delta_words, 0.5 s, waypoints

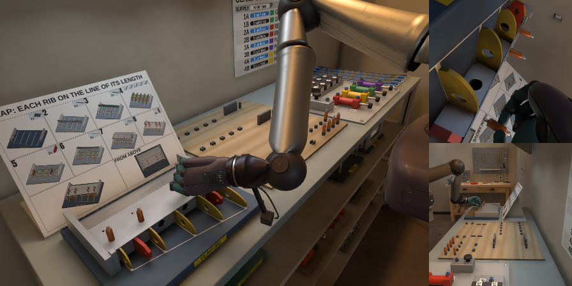R -92 350 534, -51 26 82, -85 0 -53, 1, tips 17 35 106, 19 56 107, 6 45 64, -10 42 57, -22 41 52. Base. Camera 444, -3 46 89, 100 7 0

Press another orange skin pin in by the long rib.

R down 2 away 2 close 1t500503499i500497499m500500500r500499501l500500500 B500500500
